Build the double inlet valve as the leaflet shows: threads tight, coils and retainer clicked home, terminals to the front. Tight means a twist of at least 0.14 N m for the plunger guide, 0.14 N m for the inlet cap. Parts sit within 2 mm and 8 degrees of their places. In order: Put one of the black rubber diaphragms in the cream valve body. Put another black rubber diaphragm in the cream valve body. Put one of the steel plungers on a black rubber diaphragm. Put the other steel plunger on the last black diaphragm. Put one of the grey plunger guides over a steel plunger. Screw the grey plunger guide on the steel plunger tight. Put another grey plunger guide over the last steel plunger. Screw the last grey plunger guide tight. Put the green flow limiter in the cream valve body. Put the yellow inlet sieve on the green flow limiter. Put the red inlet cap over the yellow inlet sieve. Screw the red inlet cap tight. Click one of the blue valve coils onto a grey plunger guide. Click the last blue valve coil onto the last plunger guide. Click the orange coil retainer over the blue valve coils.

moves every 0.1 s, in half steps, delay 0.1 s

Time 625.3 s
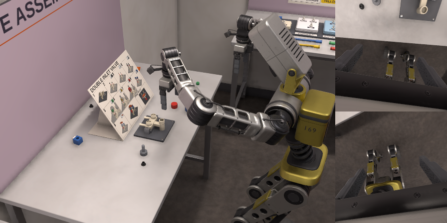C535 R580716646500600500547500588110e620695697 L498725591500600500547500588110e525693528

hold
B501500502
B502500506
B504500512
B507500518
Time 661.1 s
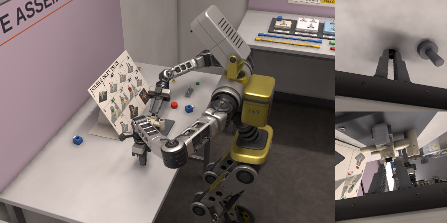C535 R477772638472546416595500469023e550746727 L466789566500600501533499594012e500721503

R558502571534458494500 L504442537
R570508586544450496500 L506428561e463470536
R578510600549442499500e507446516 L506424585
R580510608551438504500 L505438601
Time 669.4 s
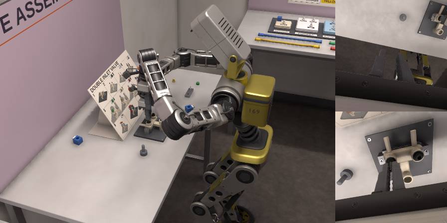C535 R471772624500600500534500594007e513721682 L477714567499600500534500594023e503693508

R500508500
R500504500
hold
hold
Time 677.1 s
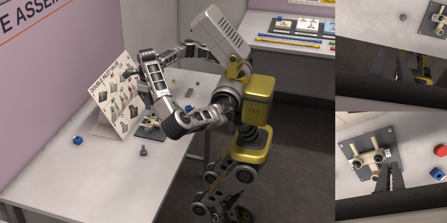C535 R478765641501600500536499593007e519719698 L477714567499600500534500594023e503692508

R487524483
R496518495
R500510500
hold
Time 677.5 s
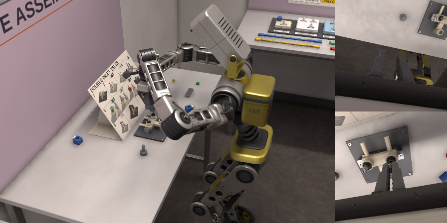C535 R476770638500600500534500594007e518721696 L477714567500600500534500594023e503692508

hold
hold
R500502500
R500504500
R500504500
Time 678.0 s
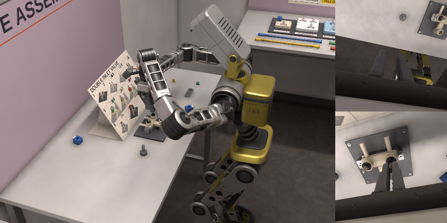C535 R476770638500600500534500594007e518721696 L477714567500600500534500594023e503693508

R500504500
R502504501
R502504501
R499504502
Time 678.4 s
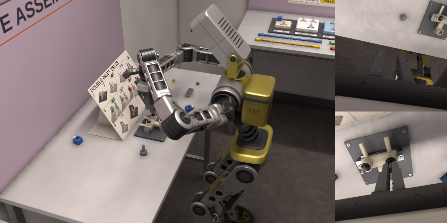C535 R476771638500600500534500594007e518722696 L477714567500600500534500594023e503693508

R497502501
R498502499
hold
R501504498
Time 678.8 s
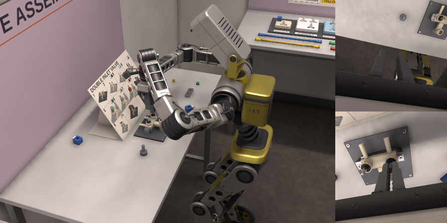C535 R476772638500600500534500594007e518722696 L477714567499600500534500594023e503693508

hold
R500508500
R500510500
R500508500
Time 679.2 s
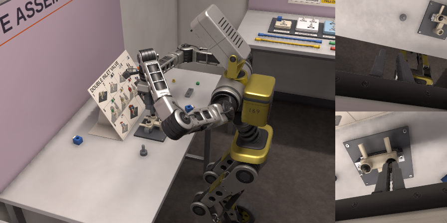C535 R476773638500600500534500594007e518723696 L477714567500600500534500594023e503693508

R500506500
hold
hold
hold
R500500500500500500540 L498510503500498500525
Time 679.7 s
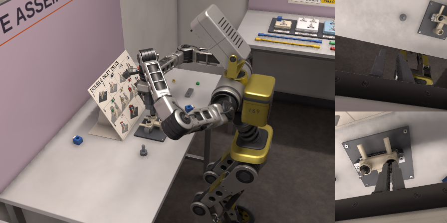C535 R476774638500600500534500594007e518723696 L477714567500600500534500594023e503693508

R500500500500500500540 L496524507500494500500
R500500500500500500540 L490548513500488500500
R500498500500500500540 L486570520500482500500
R500488500500500500540 L482592527501476498500
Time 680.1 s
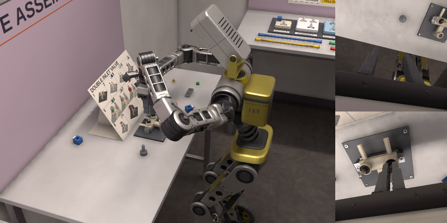C535 R476774638500600500534500594007e518723696 L476720569499600500530500595048e502694508

R501476503500500500540 L477608531501472498500e485520505
R501464510500500500526 L475616534500470500500e482516510
R503460523 L477616535501468503500e475518518
R508470546 L477612535502470501500e471518522
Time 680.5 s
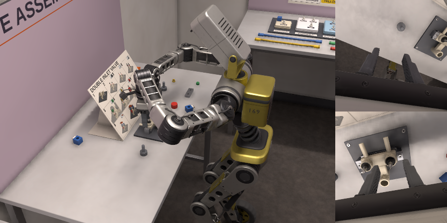C535 R476768640500600500534500594048e519720698 L471746576500600499507501600048e497700511

R511486567 L479608532502472501500e469518526
R513496591 L482598527500476500500e471518525
R516500607 L486584520500482500500e475516522
R519502618 L490560513502488501500
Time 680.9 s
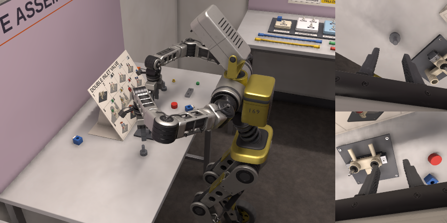C535 R478765656500600500534500594048e528720712 L466769582501600499487501599048e490703516

R519502621 L496538507
R521502622 L499518502
R518500622 L500506500
R518500622
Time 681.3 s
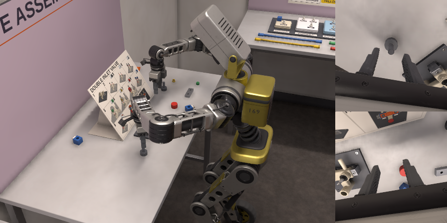C535 R482765680500600500534500594048e539720723 L466776584500600500483500599048e489705517

R519502621
R518510615 L500498500500498500500
R515522604
R511538583
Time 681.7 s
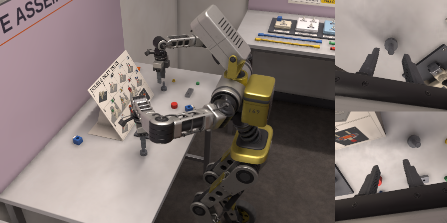C535 R486767709500600500534500594048e555722734 L466776584500600500482500598048e489705517

R509546563
R505536538
R504522516
R501510505
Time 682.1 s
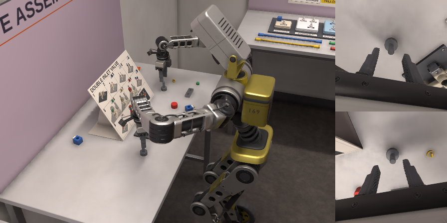C535 R488775721500600500534500594048e559725735 L466776584500600500482500598048e489705517

hold
hold
hold
L500510500
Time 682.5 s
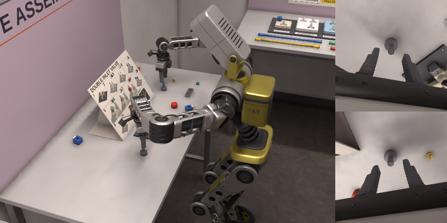C535 R488776721500600500534500594048e559725735 L466776584500600500482500598048e489705517

L500522500
L500538500
L500550500
L500552500499500502500
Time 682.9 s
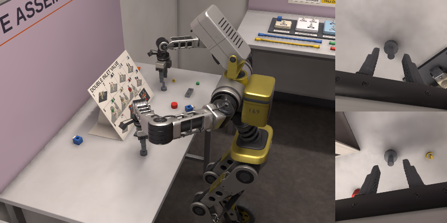C535 R488776721500600500534500594048e559725735 L466784584500600500482500598048e488708518

L500546500
L500532500
L500518500
L500508500
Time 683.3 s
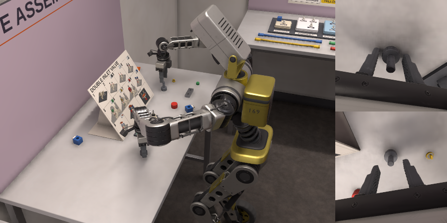C535 R488776721500600500534500594048e559725735 L466791584500600500482500598048e486710519

hold
hold
hold
L500500500500500500460
L500500500500500500460
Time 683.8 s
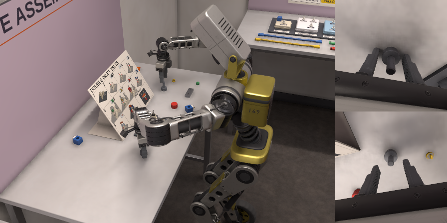C535 R488776721500600500534500594048e559725735 L466791584500600500482500598045e486710520

L500500500500500500467
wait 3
L500494500500498500500
L501482503500496500500
L502464513500484500500
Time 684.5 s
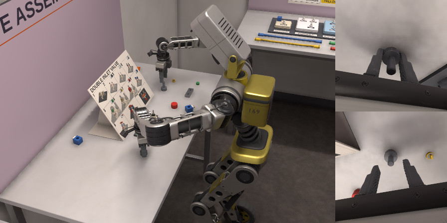C535 R488776721500600500534500594048e559725735 L466791584500600500482500598032e486710520

L505442524500468500500
L505424538500450500500
L506416552500430500500
L507418567501414498500e485450554
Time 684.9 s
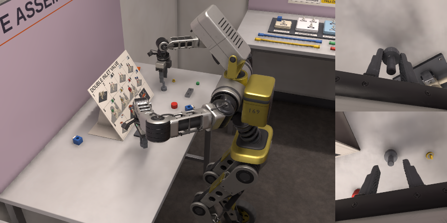C535 R488776721500600500534500594048e559725735 L466779589499600500459500591032e486706522

L509430575501404498500e483448564
L510448578500400500500e483456571
L509470580500398500500e486464575
Re500494500 L508488577500400500500e488472575
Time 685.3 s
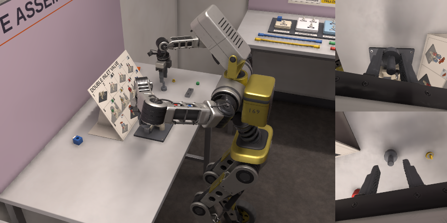C535 R488776721500600500534500594048e559725735 L468763607500600499406500535032e481693540

L509498571500406500500e492476569
L508502558502422501500
L506510545502440501500
L505522531500460500500
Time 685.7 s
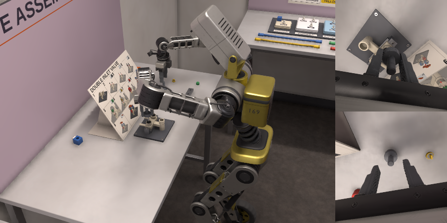C535 R488776721500600500534500594048e559724735 L470762620500600499403500477032e480690551

L503534515500480500500
L501536505500492500500
L499526502
L500514500
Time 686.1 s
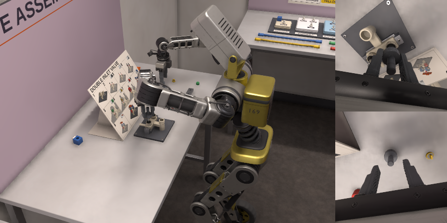C535 R488776721500600500534500594048e559724735 L471769624501600499409500458032e479692556

L500506500
hold
hold
L501504498
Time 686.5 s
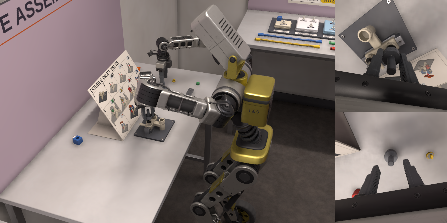C535 R488776721500600500534500594048e559724735 L471771624501600499409500458032e478693556

L501510498501500503500
L499514497
L498512499500500500500
L500514500500506500500
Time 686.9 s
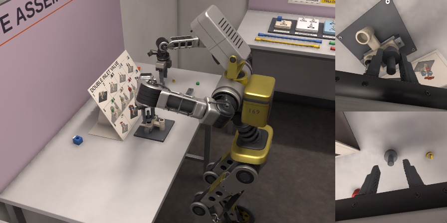C535 R488776721500600500534500594048e559724735 L471773624499600500409499458032e478693556

L500516500500514500500
L500512500500526500500
L499506502500536500500
L502504501500548500500
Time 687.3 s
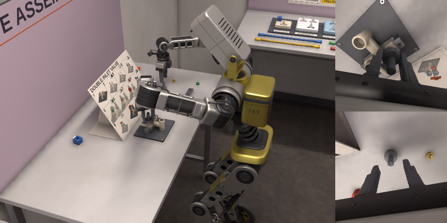C535 R488776721500600500534500594048e559724735 L470775624499600500404499472032e477695557

L500504500500560500500e498506499
L500502500500564500500
L500502500500562500500
L501502498500552500500
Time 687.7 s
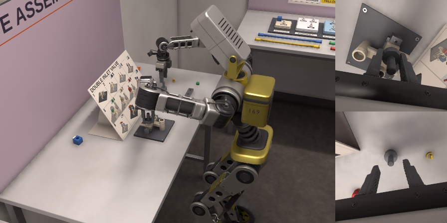C535 R488776721500600500534500594048e559724735 L471776624499600500401499516032e477697556

L500502500500538500500
L500504500500522500500
hold
hold
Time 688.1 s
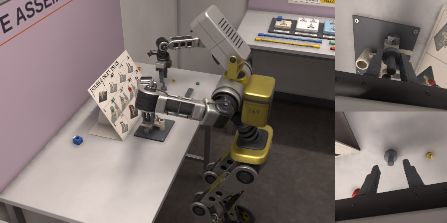C535 R488776721500600500534500594048e559724735 L471777624499600500408499539033e476699556

L500500500
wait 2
L500500500500512500500
L500500500499530502500
L500500500499558502500
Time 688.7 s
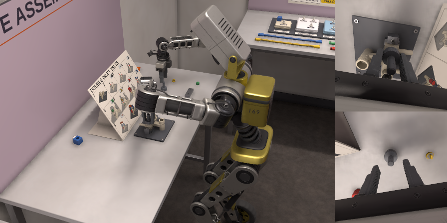C535 R488776721500600500534500594048e559724735 L471777624499600500410499543032e476699556

L500500500500580500500e499506497
L500500500500594500500e499506497
L500500500499600502500e498510496
L500500500500602500500e496512495
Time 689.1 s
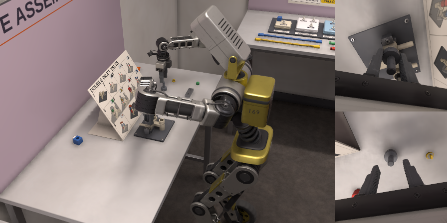C535 R488776721500600500534500594048e559724735 L471777624499600500446500584032e476701555

L500500500500602500500e498510496
L500500500499602502500e498510496
L500500500500602500500e498512496
L500500500500602500500e498510496
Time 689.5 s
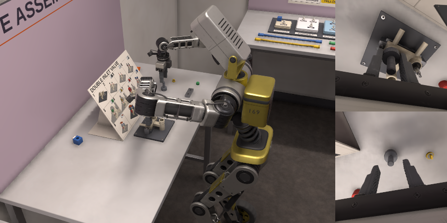C535 R488776721500600500534500594048e559724735 L471777624499600500520500598032e475703554

L500500500499602502500e497510498
L500500500500598500500e498508499
L500500500500590500500
L500500500499566502500
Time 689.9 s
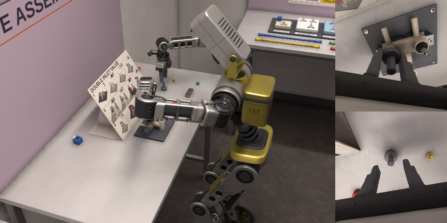C535 R488776721500600500534500594048e559724735 L471777624500600501582500557032e474705553

L500500500499542502500
L500500500499520502500
L500500500499506502500
hold
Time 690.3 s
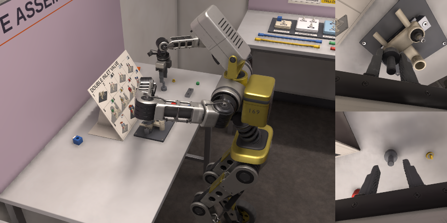C535 R488776721500600500534500594048e559724735 L471777624500600501597500525032e474707553

hold
L500500500500500500515
L500500500500500500510
hold
hold
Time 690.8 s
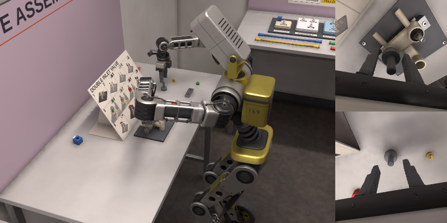C535 R488776721500600500534500594048e559724735 L471777624500600501597499525043e474707553

L500500500499492502500
L500500500499478502500
L500500500500454500500
L500500500501426498500
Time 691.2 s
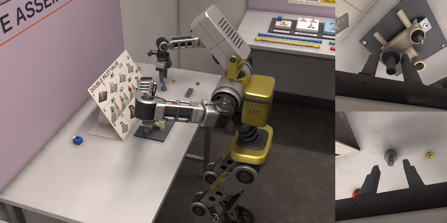C535 R488776721500600500534500594048e559724735 L471777624499600501593501537042e474706553

L500500500500406500500e502486504
L500498500500398500500e504482505
L500498500500394500500e502488504
L500500500501392498500e502490501
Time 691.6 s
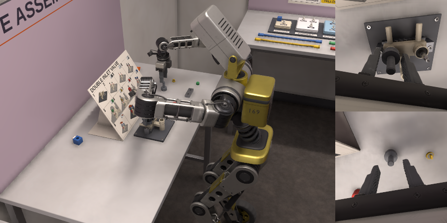C535 R488776721500600500534500594048e559724735 L471777624499600500555500583042e475704554

L500500500500392500500e502488504
L498500499500394500500e502488504
L500500500500394500500e503488502
L500500500500392500500e502488504
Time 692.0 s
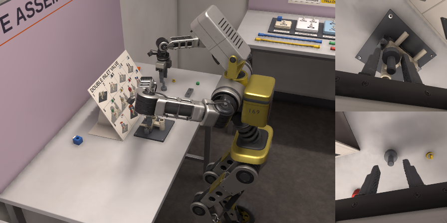C535 R488776721500600500534500594048e559724735 L471777624499600500478500597042e475702555

L500500500500392500500e502488504
L500498500502394501500e503486502
L501500498502394501500e505486503
L500500500500392500500e504486505
